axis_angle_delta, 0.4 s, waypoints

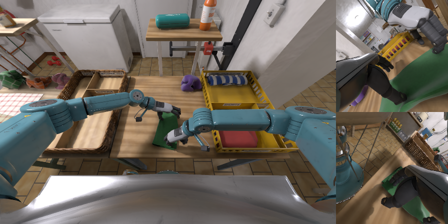R 298 -46 30, 0 -14 -99, 0 99 -14, 50, tips 15 14 125, 21 79 125, 4 80 126. L 441 -16 38, 0 -35 -94, -1 94 -35, 79, tips 16 5 123, 21 -89 126, 4 -89 125. Base. Head 0 57. Camera 127 0 582, 54 0 -84, 0 -100 0

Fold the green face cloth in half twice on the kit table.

right position: 0.0 0.0 0.0; gripper: 5.1; thumb: 0.1 0.0 0.0; index: 0.0 0.0 0.0; middle: 0.0 -0.1 0.0
left position: 2.8 -1.3 0.0; rotation: -0.45 -0.81 0.37 0.1; gripper: 7.1; thumb: -0.1 -0.9 0.2; index: 0.0 0.0 0.0; middle: 0.0 0.0 0.0
base: 0.0 0.0 0.0
